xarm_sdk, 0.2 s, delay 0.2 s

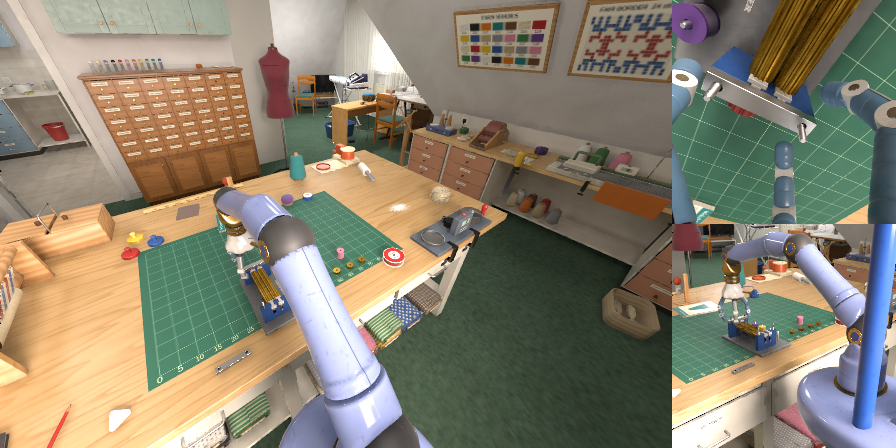R 653 53 93, 0 0 -100, -6 100 0, 86, tips 0 -75 147, 35 20 147, -33 19 146. Camera 15 106 689, 68 -42 -60, -52 -85 0
arm.set_servo_cartesian([652.9, 53.5, 92.7, -179.9, 0.1, -176.3])
arm.set_gripper_position(516)
arm.move_thumb(0.0, -74.6, 146.6)
arm.move_index(34.9, 20.2, 146.6)
arm.move_middle(-33.3, 19.4, 146.5)

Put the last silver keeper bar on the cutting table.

arm.set_gripper_position(461)
arm.move_thumb(0.0, -74.4, 146.7)
arm.move_index(28.2, 16.3, 146.7)
arm.move_middle(-27.1, 15.7, 146.5)
